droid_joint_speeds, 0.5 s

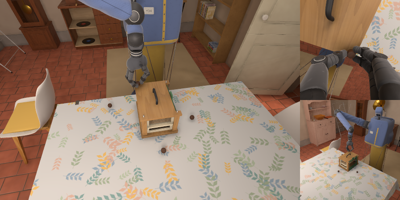R joints 122 38 -125 131 -64 9 -110, 599 -181 199, -1 0 -100, 31 -95 0, 14, tips 0 -19 175, 15 17 177, -15 18 177. Torso joints 669. Base. Camera 1288 -224 785, -67 11 -73, 16 99 0

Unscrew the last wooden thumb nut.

[0.05, -0.02, -0.07, 0.01, 0.06, 0.02, -1.55, 1.00, 0.000, -0.042, 0.022, 0.000, 0.030, 0.014, 0.000, 0.030, 0.012, -0.003, 0.000, 0.000, 0.000]
